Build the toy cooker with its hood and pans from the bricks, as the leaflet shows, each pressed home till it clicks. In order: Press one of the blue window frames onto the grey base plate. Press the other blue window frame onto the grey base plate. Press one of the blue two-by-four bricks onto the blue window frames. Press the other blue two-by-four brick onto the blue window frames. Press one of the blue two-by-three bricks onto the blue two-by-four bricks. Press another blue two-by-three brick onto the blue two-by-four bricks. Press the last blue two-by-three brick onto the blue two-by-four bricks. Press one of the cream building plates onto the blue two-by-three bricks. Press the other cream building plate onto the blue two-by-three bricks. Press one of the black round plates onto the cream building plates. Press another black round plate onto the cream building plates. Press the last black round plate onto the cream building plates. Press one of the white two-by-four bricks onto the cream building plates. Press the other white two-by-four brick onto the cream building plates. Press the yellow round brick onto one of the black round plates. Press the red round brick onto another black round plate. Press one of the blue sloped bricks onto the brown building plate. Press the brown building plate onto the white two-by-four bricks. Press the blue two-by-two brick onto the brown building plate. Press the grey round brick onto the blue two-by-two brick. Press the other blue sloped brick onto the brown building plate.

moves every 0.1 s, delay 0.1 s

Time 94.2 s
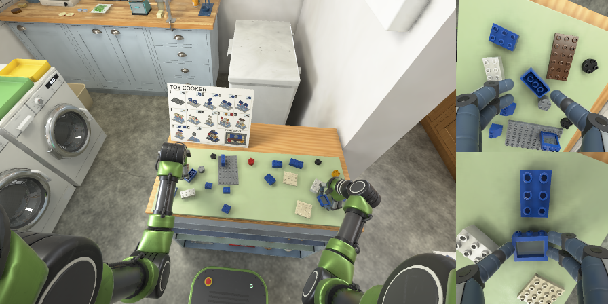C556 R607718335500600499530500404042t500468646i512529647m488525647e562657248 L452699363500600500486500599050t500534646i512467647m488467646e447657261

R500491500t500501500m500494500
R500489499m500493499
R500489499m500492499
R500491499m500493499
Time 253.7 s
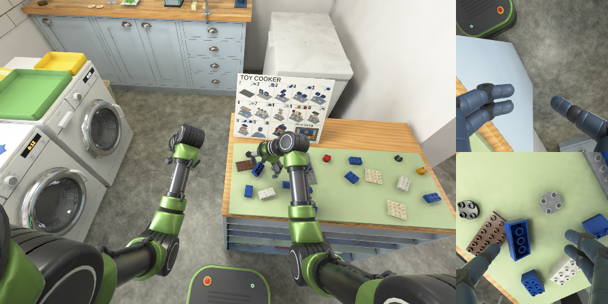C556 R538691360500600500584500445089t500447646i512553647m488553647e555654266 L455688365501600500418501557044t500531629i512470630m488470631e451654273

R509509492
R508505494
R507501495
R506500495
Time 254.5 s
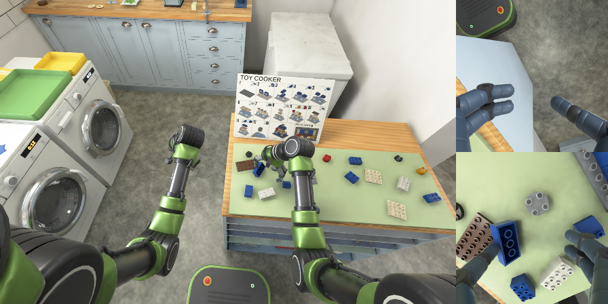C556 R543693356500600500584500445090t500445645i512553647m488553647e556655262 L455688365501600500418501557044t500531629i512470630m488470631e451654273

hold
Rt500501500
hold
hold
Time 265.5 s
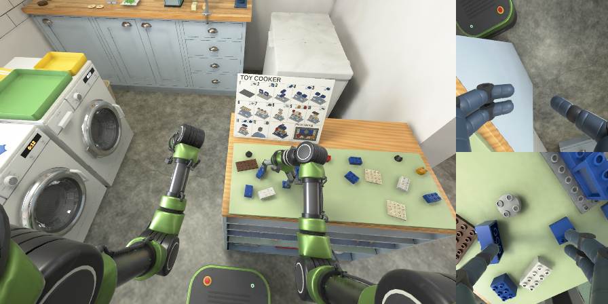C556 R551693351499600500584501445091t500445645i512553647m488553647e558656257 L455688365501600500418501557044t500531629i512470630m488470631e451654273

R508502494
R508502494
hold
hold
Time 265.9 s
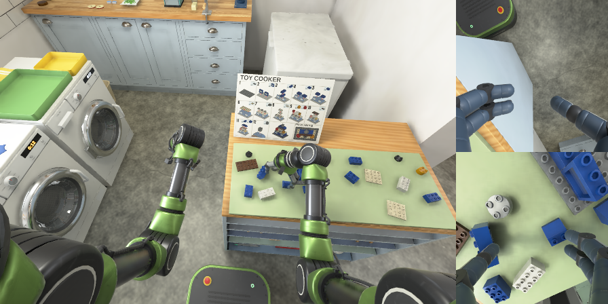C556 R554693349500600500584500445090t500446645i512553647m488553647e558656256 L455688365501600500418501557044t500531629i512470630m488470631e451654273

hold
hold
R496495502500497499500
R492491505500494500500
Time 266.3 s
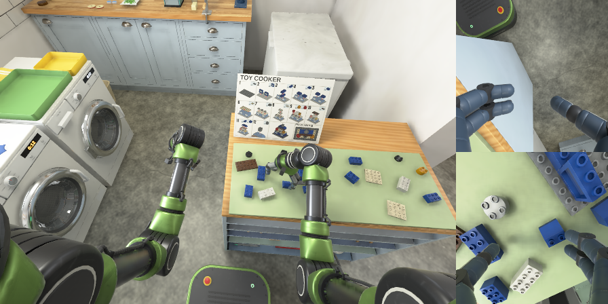C556 R554694349500600500584500445090t500446645i512553647m488553647e558656255 L455688365501600500418501557044t500531629i512470630m488470631e451654273

R484491512500489500500
R477494517500484500500t500505500i500496500m500497500
R472497520500481500500t500513500i500488500m500489500
R470498521500479500500i500488500m500489500
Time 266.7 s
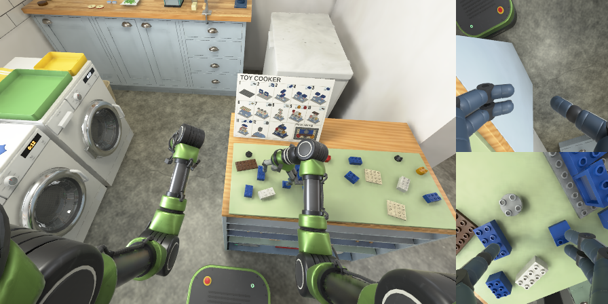C556 R549691353501600500590499457085t500449645i512551647m488551647e557654263 L455688365501600500418501557044t500531629i512470630m488470631e451654273

R469499520500479500500t500512500i500488500m500489500
R470501518500481500500t500512500i500488500m500488500
R478506513500486500500t500511500i500488500m500488500
R488510507t500505500i500495500m500494500
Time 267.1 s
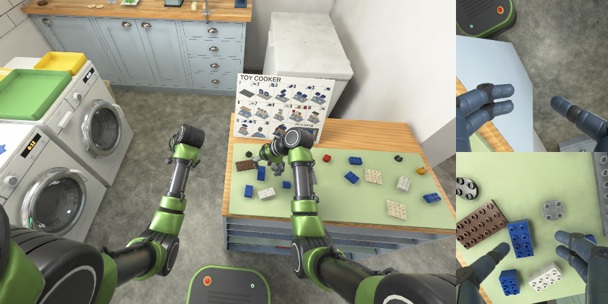C556 R539692360501600500598499479054t500465645i512535647m488537647e555652272 L455688365501600500418501557044t500531629i512470630m488470631e451654273

R496509502t500504500i500495500m500495500
Ri500498499m500497499
Rt500507499i500495499m500495499
R500500499t500502500i500498500m500498500
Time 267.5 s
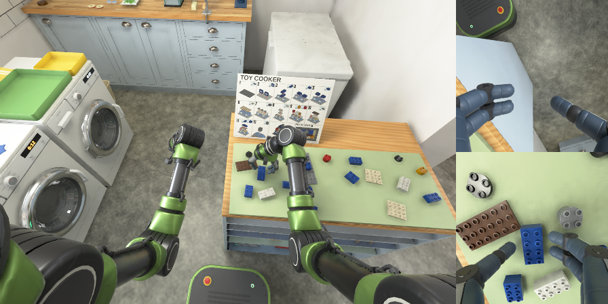C556 R537694361501600500599499483044t500469645i512530647m488531647e555651273 L455688365501600500418501557044t500531629i512470630m488470631e451654273

R500500499t500499500i500500501
hold
R500503498
R501508498
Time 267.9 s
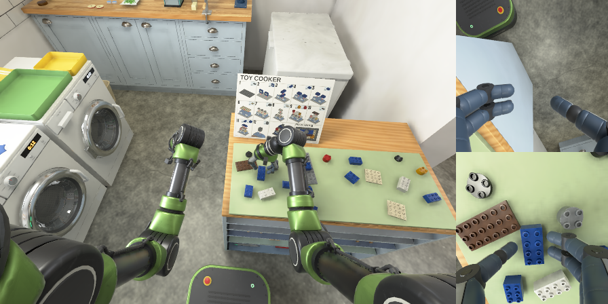C556 R537694361501600500599499483041t500471645i512529647m488529647e555651273 L455688365501600500418501557044t500531629i512470630m488470631e451654273

R501511497
R501511498
R500509498
R500506499
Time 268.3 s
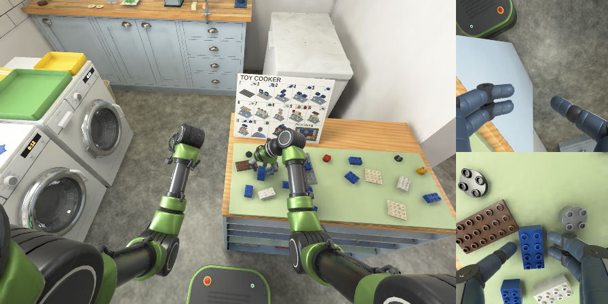C556 R537698361501600500599499483042t500470645i512529647m488529647e555652272 L455688365501600500418501557044t500531629i512470630m488470631e451654273

hold
hold
hold
Rt500504500i500495500m500496500
Ri500494500m500495500
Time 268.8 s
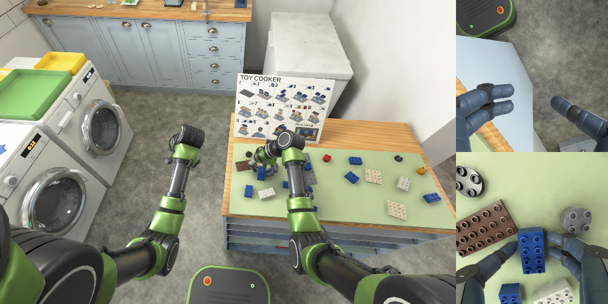C556 R537699361501600500599499483042t500470645i512529647m488529647e555652272 L455688365501600500418501557044t500531629i512470630m488470631e451654273

Rt500504500i500494500m500495500
Rt500504500i500494500m500495500
Rt500504500i500494500m500495500
Rt500504500i500494500m500495500
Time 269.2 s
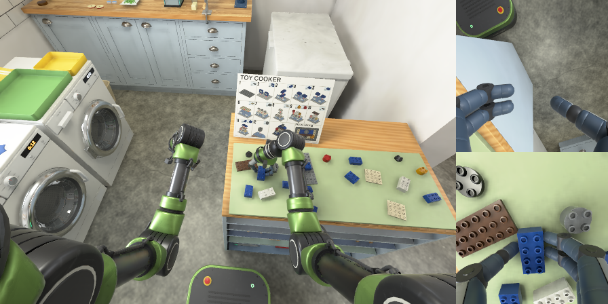C556 R537699361501600500599499483030t500475645i512522647m488523647e555652272 L455688365501600500418501557044t500531629i512470630m488470631e451654273

Rt500505500i500494499m500495500
Ri500493499m500494500
Rt500505500i500493499m500494499
Rt500503500m500493500
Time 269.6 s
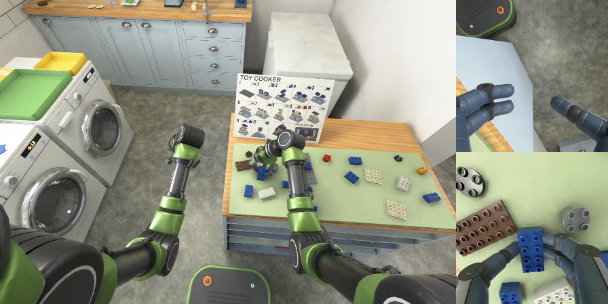C556 R537698361501600500599499483024t500478646i512519647m488520647e555652272 L455688365501600500418501557044t500531629i512470630m488470631e451654273

Rt500501499i500499499m500493499
Rt500503499i500497499m500497499
Rt500508498i500494498m500495498
R499502499t500510497i500492498m500494497
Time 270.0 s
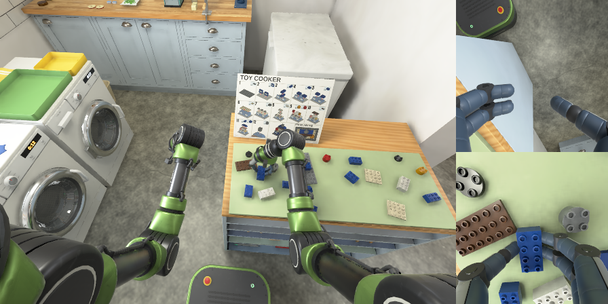C556 R537699361501600500599499483025t500476646i512519647m488518647e555652272 L455688365501600500418501557044t500531629i512470630m488470631e451654273

R499500499
R499498499500500501500
R499494499t500508498
R499493499
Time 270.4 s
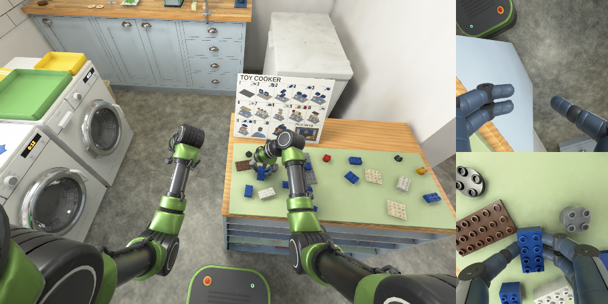C556 R537698361501600499599499483022t500479645i512518647m488518646e555652272 L455688365501600500418501557044t500531629i512470630m488470631e451654273

hold
Rm500494499
hold
hold
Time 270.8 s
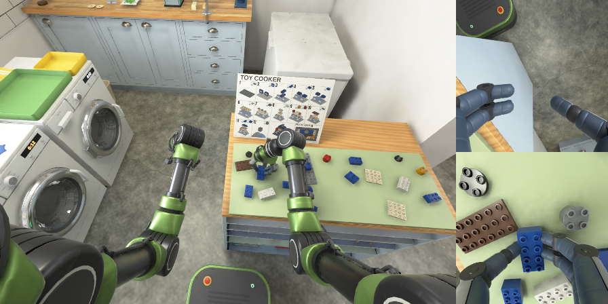C556 R537697361500600500599500483021t500480645i512517647m488517646e555652272 L455688365501600500418501557044t500531629i512470630m488470631e451654273

R500490500500502500500
R500482501500504500500
R502473501500510500500
R505470500500515500500
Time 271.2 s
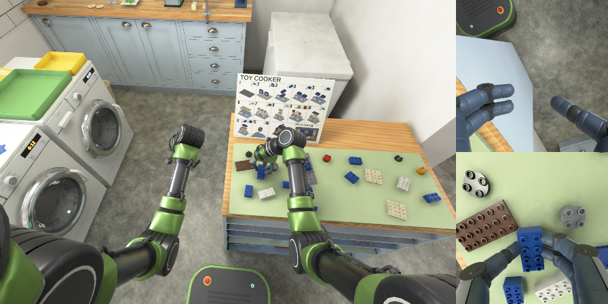C556 R537695361500600500598500481021t500480645i512517647m488517647e555651272 L455688365501600500418501557044t500531629i512470630m488470631e451654273

R509474499501519500500
R514481498501521500500
R518487499501522500500
R521490500501522500500
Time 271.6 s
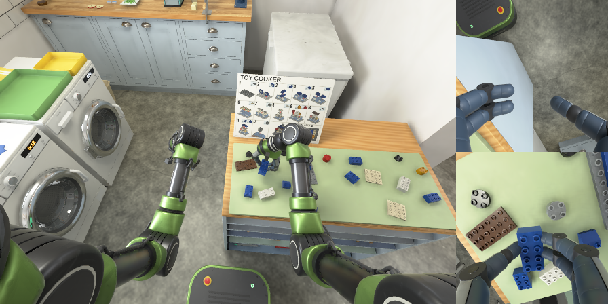C556 R539686361500600500593500463021t500480645i512517647m488517647e556652270 L455688365501600500418501557044t500531629i512470630m488470631e451654273

R523492502501522501500
R526494502502522501500
R528495502502522501500
R530495502502522501500
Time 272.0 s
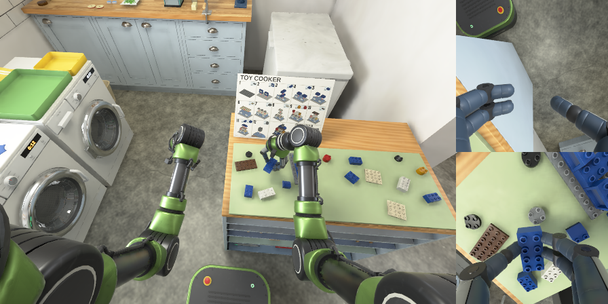C556 R547683362499600501580501440021t500480645i512517647m488517647e557653268 L455688365501600500418501557044t500531629i512470630m488470631e451654273

R530496502502522501500
R530497501501522501500
R530498501501522501500
R530497502501522501500
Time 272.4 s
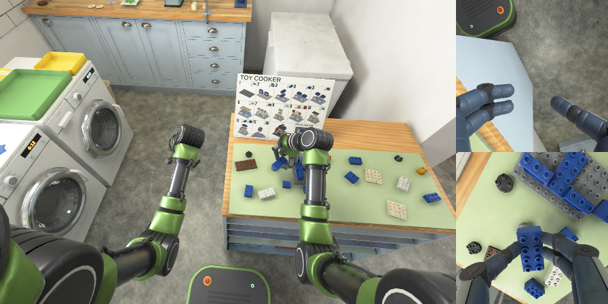C556 R557682363498600503562504422021t500480645i512517647m488517647e559654265 L455688365501600500418501557044t500531629i512470630m488470631e451654273

R531497503502522501500
R533497503502522501500
R533499503502522501500
R533501503502522501500
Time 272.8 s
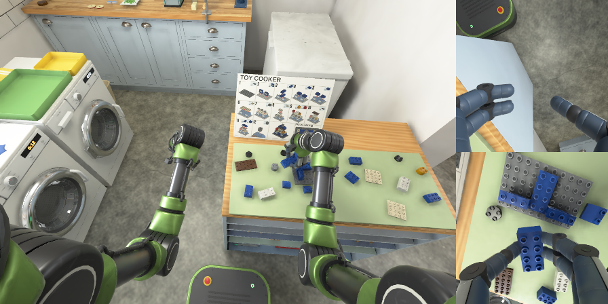C556 R569682364498600506537506407021t500480645i512517647m488517647e561654264 L455688365501600500418501557044t500531629i512470630m488470631e451654273

R533504503501523502500
R534506503501522502500
R530506503501519502500
R524506501501514501500
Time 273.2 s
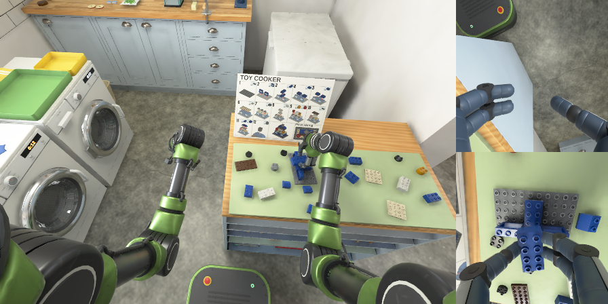C556 R578683365497600507515508401021t500480645i512517647m488517647e562654264 L455688365501600500418501557044t500531629i512470630m488470631e451654273

R515504500501509500500
hold
hold
hold
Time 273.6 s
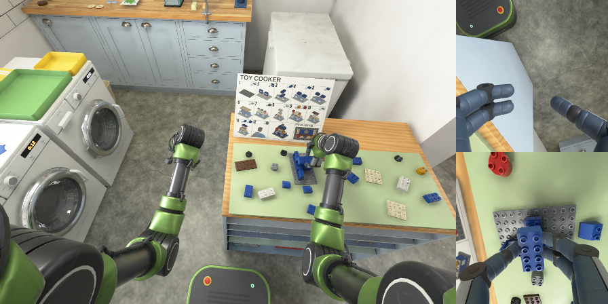C556 R585685366497600509501509400021t500480645i512517647m488517647e563654264 L455688365501600500418501557044t500531629i512470630m488470631e451654273

Rm500493497
hold
R500501499500499501500
R501503499500499502500
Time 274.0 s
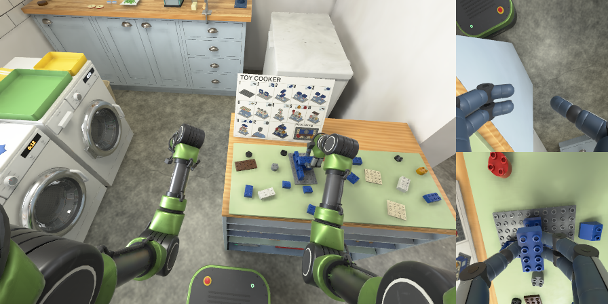C556 R585685366497600509501509400020t500479645i512517647m488517646e563654264 L455688365501600500418501557044t500531629i512470630m488470631e451654273

R501505499500499502500
R501506499
R500505498
R500503497
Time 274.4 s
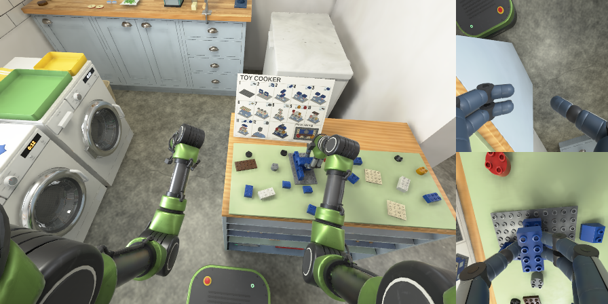C556 R585687366495600508502508400020t500479645i512517647m488517646e563654264 L455688365501600500418501557044t500531629i512470630m488470631e451654273

hold
R500500498499500500500
R499500499498500500500
R499501500496500500500
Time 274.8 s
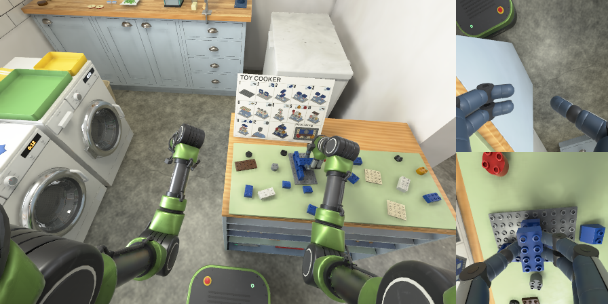C556 R585687365495600508502508400020t500479645i512517647m488517646e563654263 L455688365501600500418501557044t500531629i512470630m488470631e451654273

R499503501494500500500
R499504502492500500500
R499505502492500500500
R499504502494500500500
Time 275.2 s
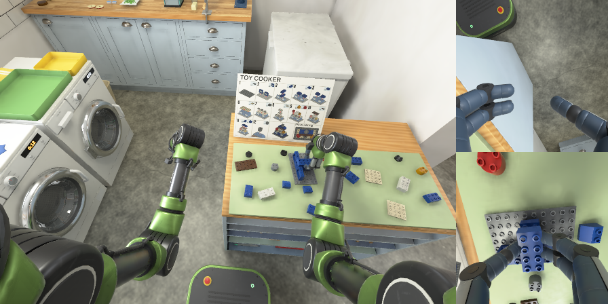C556 R585689366495600500502500400020t500479645i512517647m488517646e564653268 L455688365501600500418501557044t500531629i512470630m488470631e451654273

R499503500496500500500
hold
hold
hold
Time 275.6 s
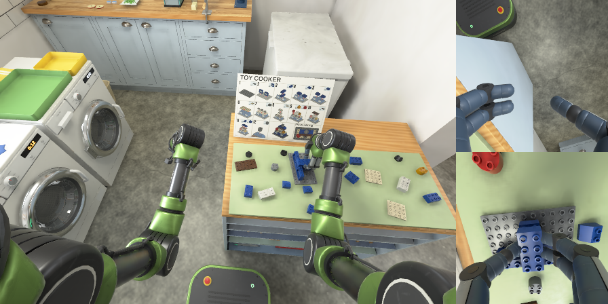C556 R585690366495600496502496400020t500479645i512517647m488517646e564652269 L455688365501600500418501557044t500531629i512470630m488470631e451654273

R500501499501500498500
R500502499501500496500
R500502499501500496500
hold
hold
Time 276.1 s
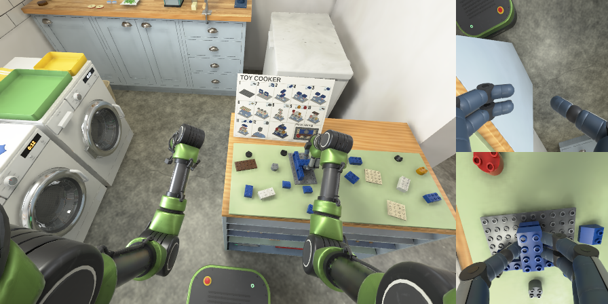C556 R585691366498600497502497400020t500479645i512517647m488517646e564652269 L455688365501600500418501557044t500531629i512470630m488470631e451654273

hold
R500501499501499499500
R499503499
R499504499500500498500
R499505499500500498500
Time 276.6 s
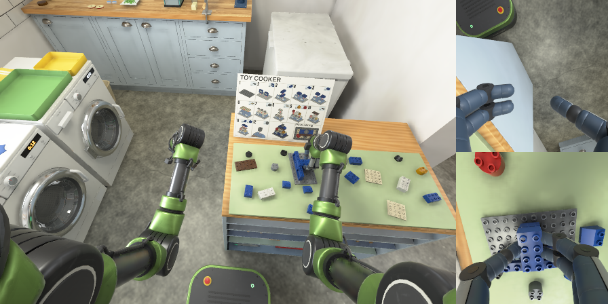C556 R585691366499600498503498400020t500479645i512517647m488517646e564653268 L455688365501600500418501557044t500531629i512470630m488470631e451654273

R499506499500500497500
R499507499500500497500
R499508499
R499509499
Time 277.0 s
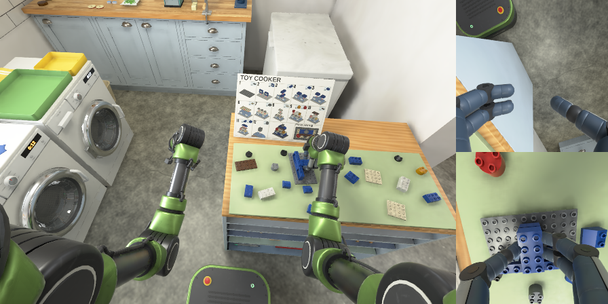C556 R585692367502600498502498400020t500480645i512517647m488517646e563653268 L455688365501600500418501557044t500531629i512470630m488470631e451654273

hold
hold
R500503499500500502500
R500500499500500504500
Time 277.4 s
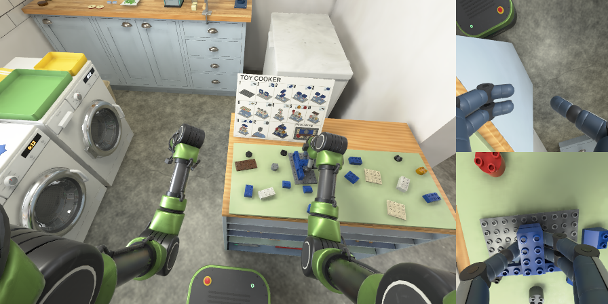C556 R585693367503600498502498400021t500480645i512518647m488518646e563653268 L455688365501600500418501557044t500531629i512470630m488470631e451654274

R500499499
hold
hold
hold
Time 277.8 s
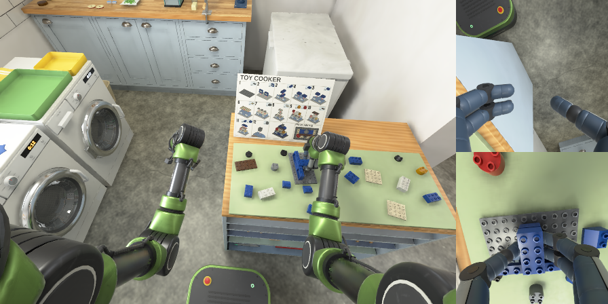C556 R585692367500600498502498400021t500480645i512518647m488518646e563653268 L455688365501600500418501557044t500531629i512470630m488470631e451654273

Rt500505499i500495499m500494499
Rt500502500i500498500m500498500
R500499499t500499500i500501500m500501500
Rt500498500i500502500m500502500
Rt500497500i500504500m500504500
Rt500496500i500505500m500505500
Rt500493500i500509500m500507500
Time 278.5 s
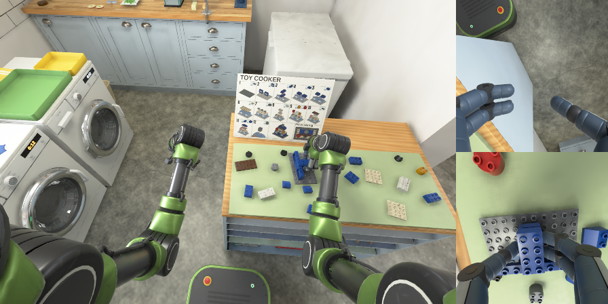C556 R585692366500600498502498400027t500476646i512520647m488521647e563653268 L455688365501600500418501557044t500531629i512470630m488470631e451654273

R500499499t500496500m500506500
hold
hold
R500499499
R500498499
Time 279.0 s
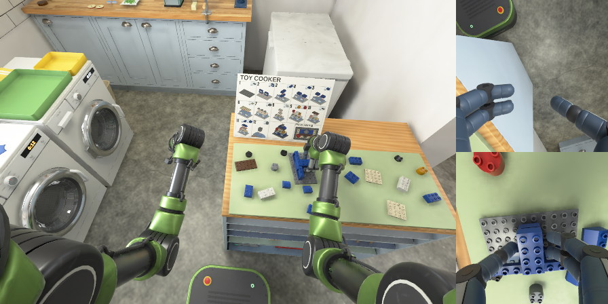C556 R585692366500600498502498400040t500471646i512528647m488528647e563653268 L455688365501600500418501557044t500531629i512470630m488470631e451654273

R500495498
R500490498
R499484498t500505500i500495500m500496500
R495480499501500500500t500506500i500494500m500495500
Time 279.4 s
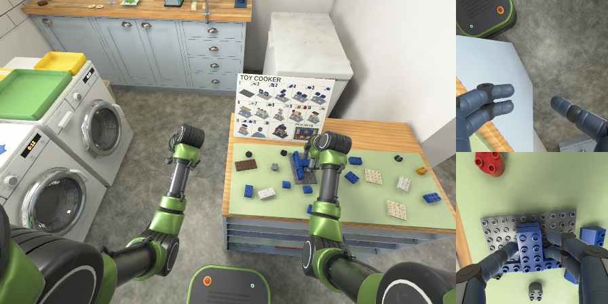C556 R585690366500600498502498400038t500472646i512528647m488527647e564653268 L455688365501600500418501557044t500531629i512470630m488470631e451654273

R492480500502499500500t500506500i500494500m500495500
R492486500t500506500i500494500m500495500
Rt500506500i500494500m500495500
R498498499t500506500i500494500m500495500
